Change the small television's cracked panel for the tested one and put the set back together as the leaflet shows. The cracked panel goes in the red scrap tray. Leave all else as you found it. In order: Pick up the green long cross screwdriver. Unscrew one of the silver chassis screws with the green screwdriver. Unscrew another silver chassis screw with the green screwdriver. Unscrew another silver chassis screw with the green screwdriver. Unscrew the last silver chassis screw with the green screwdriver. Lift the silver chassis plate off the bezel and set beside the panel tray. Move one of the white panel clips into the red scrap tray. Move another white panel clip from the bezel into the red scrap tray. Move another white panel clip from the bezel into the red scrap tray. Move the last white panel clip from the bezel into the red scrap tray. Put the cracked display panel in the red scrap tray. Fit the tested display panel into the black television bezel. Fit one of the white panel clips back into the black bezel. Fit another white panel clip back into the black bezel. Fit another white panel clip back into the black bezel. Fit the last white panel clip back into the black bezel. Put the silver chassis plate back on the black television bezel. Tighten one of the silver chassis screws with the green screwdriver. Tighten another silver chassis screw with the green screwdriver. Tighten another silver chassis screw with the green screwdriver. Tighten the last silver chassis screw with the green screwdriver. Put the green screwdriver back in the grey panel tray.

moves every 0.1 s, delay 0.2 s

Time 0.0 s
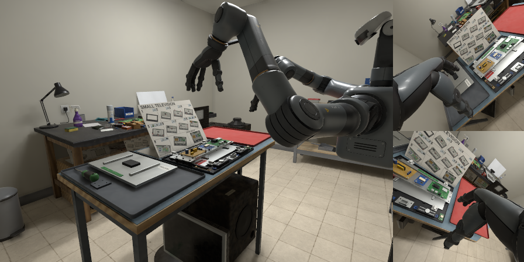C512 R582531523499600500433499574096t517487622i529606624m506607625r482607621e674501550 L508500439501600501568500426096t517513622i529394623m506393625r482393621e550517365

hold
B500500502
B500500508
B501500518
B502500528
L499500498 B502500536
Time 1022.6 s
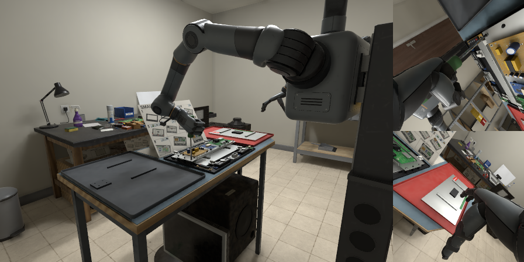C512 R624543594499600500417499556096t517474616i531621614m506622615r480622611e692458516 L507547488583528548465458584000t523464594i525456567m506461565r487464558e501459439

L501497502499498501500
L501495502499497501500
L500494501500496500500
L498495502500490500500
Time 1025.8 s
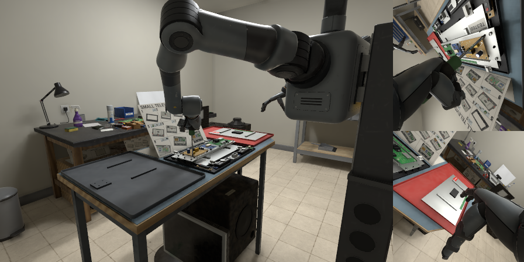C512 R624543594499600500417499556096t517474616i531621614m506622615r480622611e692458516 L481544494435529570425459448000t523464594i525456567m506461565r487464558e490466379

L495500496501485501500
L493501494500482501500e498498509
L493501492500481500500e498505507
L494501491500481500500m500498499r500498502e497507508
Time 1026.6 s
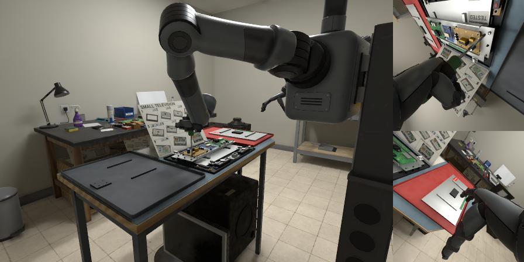C512 R624543594499600500417499556096t517474616i531621614m506622615r480622611e692458516 L475544488411529535456459420000t523464594i525456567m506460566r487462560e488467384

Lm500498494r500500499
hold
L500499498500496500500m500501498r500502498
L498499494500488500500m500501497r500503497
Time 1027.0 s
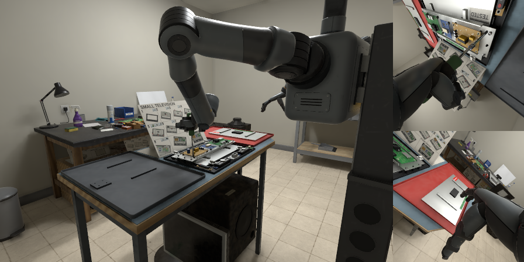C512 R624543594499600500417499556096t517474616i531621614m506622615r480622611e692459516 L475545487409529528461459417000t523464594i525455567m506459567r487460561e488468386

L498499492500483500500m500500496r500504496
L499500491500482500500m500500494r500503496
L499500491500481500500m500499494
L499500491500481500500r500499498
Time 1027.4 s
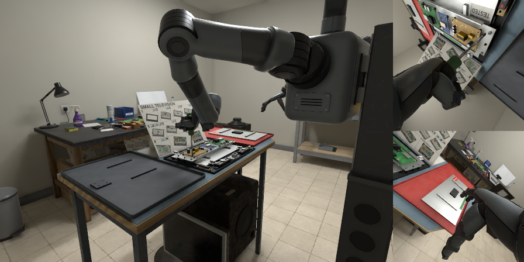C512 R624543594499600500417499556096t517474616i531621614m506622615r480622611e692459516 L474544484405529515474459413000t523464594i525456567m506461566r487463559e487468389

L499500490499481500500
L500500490499481500500e499503521
L501500491500481500500e500503521
L502499492500481500500
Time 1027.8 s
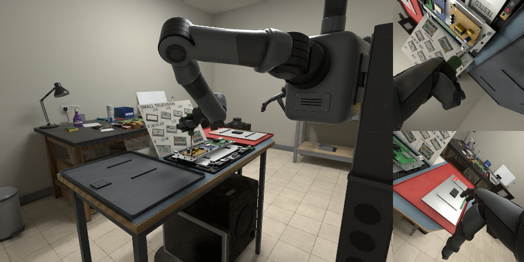C512 R624543594499600500417499556096t517474616i531621614m506622615r480622611e692459516 L474544479405529487499459409000t523465594i525456567m506461565r487464558e486471396

L503498492500481500500
L503499492500481500500
L503500493500481500500
L504500493500481500500
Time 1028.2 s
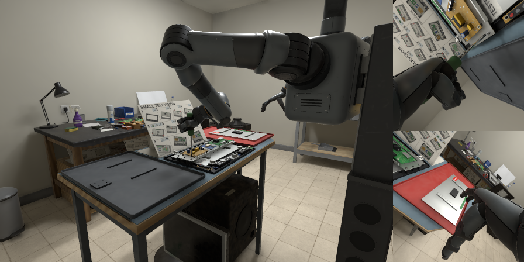C512 R624543594499600500417499556096t517474616i531621614m506622615r480622611e693459516 L475544474412529461525458413000t523465594i525456567m506461565r487464559e486473405

L505500493500481500500
L505499493500481500500
L505500493500481500500e503502516
L506501493500481500500e505493520
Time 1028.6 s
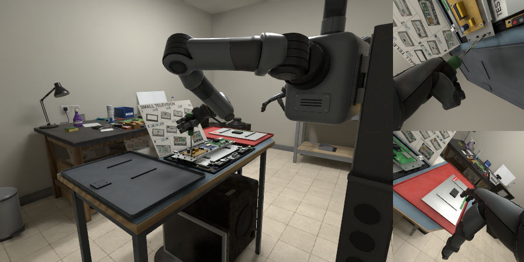C512 R624543594499600500417499556096t517474616i531621614m506622615r480622611e692459516 L477544469427529438549458423000t523465594i525456567m506461565r487464558e487477412

L506500494500482500500e506488520
L506499495500482500500e507487520
L507499495500481500500e508486520
L507500496500481500500e509487520
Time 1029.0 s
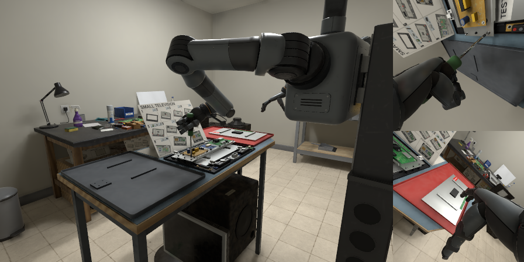C512 R624543594499600500417499556096t517474616i531621614m506622615r480622611e692459516 L480545466447528420568458440000t523465594i525456567m506461565r487464558e489475419

L508500497500481500500e509487518
L508499497501482500500e509486517
L508499497501482500500e510486516
L508499497500481499500e511487516
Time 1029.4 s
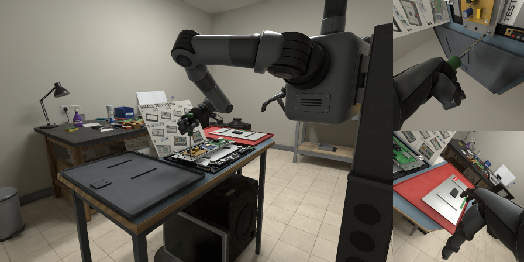C512 R624543594499600500417499556096t517474616i531621614m506622615r480622611e692459516 L485545463472528408583459462000t523465594i525456567m506461565r487464558e493470428

L509499498500481499500e511488516
L509499499501481500500e512488515
L509500499501481500500e513490515
L509499501500482500500e513491514
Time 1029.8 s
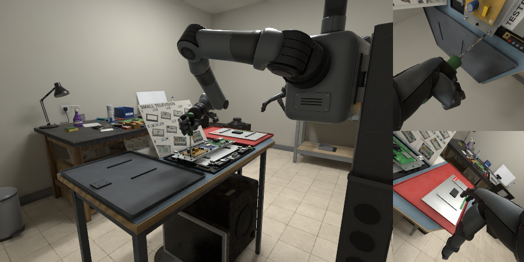C512 R624543594499600500417499556096t517474616i531621614m506622615r480622611e692458516 L489544462499528404590458487000t523465594i525456567m506461565r487464558e497464435

L508498502500482500500e512491514
L508499501501481500500e507497509
L508500502501482500500e502503503
L508501502500482500500
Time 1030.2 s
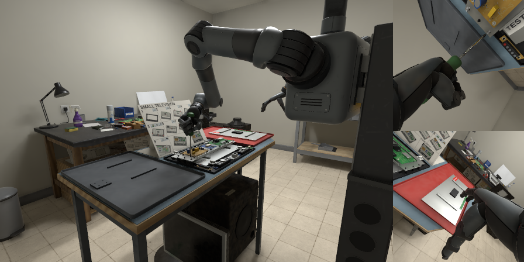C512 R624543594499600500417499556096t517474616i531621614m506622615r480622611e692458516 L495544463526528408590459513000t523465594i525456567m506461565r487464558e503460442

L507500502500483500500
L507500502500485500500
L505500502500489500500
L504500502500492500500
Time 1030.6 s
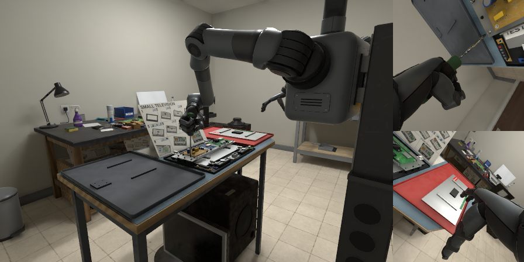C512 R624543594499600500417499556096t517474616i531621614m506622615r480622611e692459516 L499544464550528418584459536000t523465594i525456567m506461565r487464558e503462443

L502500502500494500500
L501500501
hold
hold
